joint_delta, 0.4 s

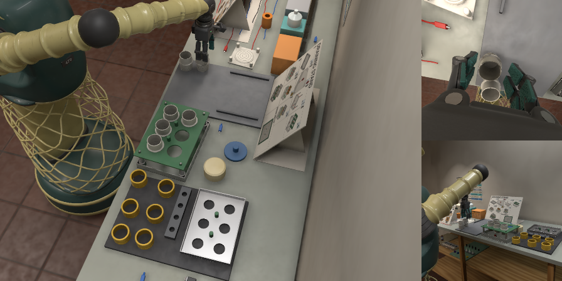R joints 119 -15 67 84 -56 -66 71, 572 394 112, 0 0 -100, 25 -97 0, 65. Torso joints 605. Camera 1346 -692 1354, -33 48 -82, 83 56 -1

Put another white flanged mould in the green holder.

R497498495501498506501500
